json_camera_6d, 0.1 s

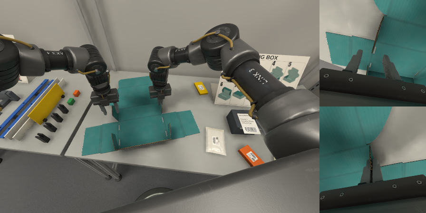R 2 -22 773, 1 62 79, 98 -17 12, 2. L -243 24 676, 3 72 70, 98 -16 12, 50. Head -14 52. Camera 651, 0 -61 -79
{"right": {"position": [0.002, -0.022, 0.773], "rotation": [-0.204, -0.767, 0.608, 0.979, -0.167, 0.118], "gripper": 0.002}, "left": {"position": [-0.243, 0.024, 0.676], "rotation": [-0.197, -0.678, 0.709, 0.980, -0.159, 0.120], "gripper": 0.050}, "head": [-0.246, 0.909]}

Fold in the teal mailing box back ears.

{"right": {"position": [0.006, -0.015, 0.758], "rotation": [-0.196, -0.905, 0.378, 0.979, -0.161, 0.122], "gripper": 0.000}, "left": {"position": [-0.242, 0.024, 0.675], "rotation": [-0.196, -0.678, 0.708, 0.980, -0.158, 0.120], "gripper": 0.050}, "head": [-0.247, 0.909]}
